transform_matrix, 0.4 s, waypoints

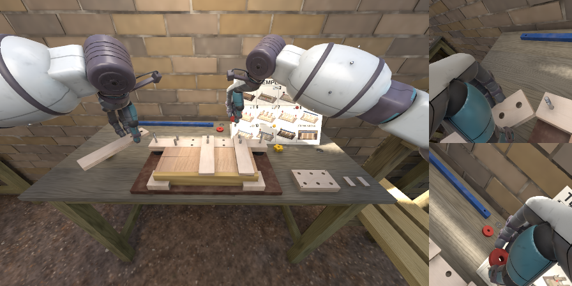R 816 15 155, 0 0 -100, 90 43 0, 31, tips 22 32 153, 29 83 155, 6 84 154. L 629 364 151, 0 -1 -100, -47 -88 1, 44, tips 22 -24 153, 30 -89 154, 6 -89 155. Camera 263 14 424, 79 12 -60, 15 -99 0
right matrix: -0.429 0.903 0.001 0.816 0.903 0.429 -0.001 0.015 -0.001 0.000 -1.000 0.155; gripper: 0.031; thumb: 0.022 0.032 0.153; index: 0.029 0.083 0.155; middle: 0.006 0.084 0.154
left matrix: 0.881 -0.473 -0.001 0.629 -0.473 -0.881 -0.007 0.364 0.002 0.007 -1.000 0.151; gripper: 0.044; thumb: 0.022 -0.024 0.153; index: 0.030 -0.089 0.154; middle: 0.006 -0.089 0.155

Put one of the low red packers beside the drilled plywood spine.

right matrix: -0.430 0.903 -0.001 0.797 0.903 0.430 0.001 -0.025 0.001 -0.001 -1.000 0.163; gripper: 0.016; thumb: 0.022 0.041 0.151; index: 0.029 0.079 0.154; middle: 0.006 0.081 0.153
left matrix: 0.967 -0.253 0.002 0.652 -0.253 -0.967 0.000 0.326 0.002 -0.001 -1.000 0.159; gripper: 0.029; thumb: 0.023 -0.045 0.149; index: 0.029 -0.075 0.152; middle: 0.006 -0.082 0.153
